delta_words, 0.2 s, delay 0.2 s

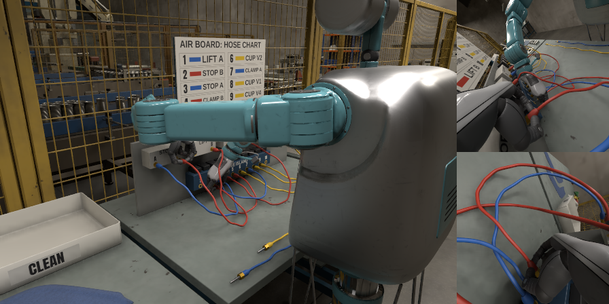R -49 495 1107, -15 90 41, -71 19 -68, 2, tips 18 35 106, 19 58 108, 6 45 63. L -149 362 1004, -1 100 1, -72 0 -70, 2, tips 18 -35 106, 18 -58 107, 6 -45 62. Base. Camera 541, 0 30 95, 100 0 0

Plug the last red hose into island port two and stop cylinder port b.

R left 5 up 5 away 5 tipaway 1 ccw 1 tipleft 1 close 1t500511495i501490494m500499501 L left 5 away 4 tipaway 0 close 2t501491495i502510495m500500500 B500500500
